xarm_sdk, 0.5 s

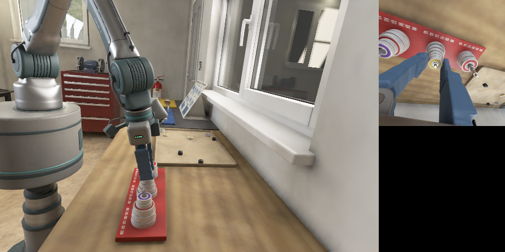R 297 -512 886, 20 5 -98, 37 92 12, 31. Base. Camera 116 -991 1156, 51 81 -27, 86 -51 9
arm.set_servo_cartesian([296.9, -512.1, 886.4, 172.9, 9.3, 156.7])
arm.set_gripper_position(297)
base.move(0.0, 0.0, 0.0)

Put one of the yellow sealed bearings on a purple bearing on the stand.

arm.set_servo_cartesian([300.0, -509.3, 906.6, 172.9, 9.3, 156.7])
arm.set_gripper_position(335)
base.move(0.0, -0.2, 0.0)
